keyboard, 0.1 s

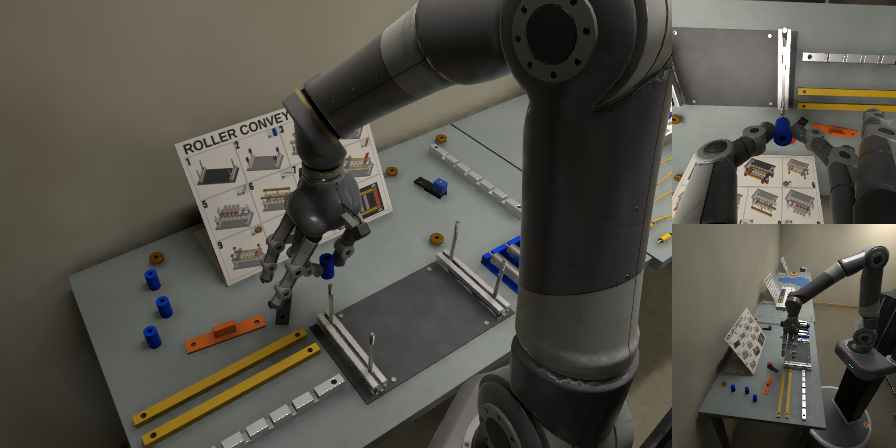R -24 642 613, 0 100 0, -85 0 -53, 18, tips 0 -23 175, 30 108 170, 0 18 178, -30 94 176. Base. Camera 1635, -1 67 74, 100 1 0

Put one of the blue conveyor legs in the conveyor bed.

> d1 x15
